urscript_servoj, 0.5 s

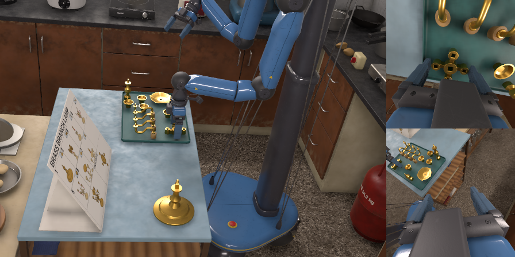R joints 50 0 117 52 -109 -71, 417 -363 221, 55 50 -67, 67 -74 0, 94. L joints -6 -1 96 0 -95 9, 429 179 28, 0 0 -100, 6 -100 0, 94. Torso joints 800. Base. Camera 640 1757 1126, -15 -81 -56, -99 10 12
servoj([0.8801, -0.0058, 2.0416, 0.9075, -1.9046, -1.2411]) # right
rq_move(0) # right
servoj([-0.1061, -0.0149, 1.6721, -0.0013, -1.6577, 0.1634]) # left
rq_move(0) # left
set_torso([0.800])
set_base([0.000, 0.000, 0.0000])

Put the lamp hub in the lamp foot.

servoj([-0.1019, -0.0154, 1.6499, 0.0053, -1.6305, 0.1593]) # left
rq_move(22) # left
set_base([0.000, 0.000, 0.0001])
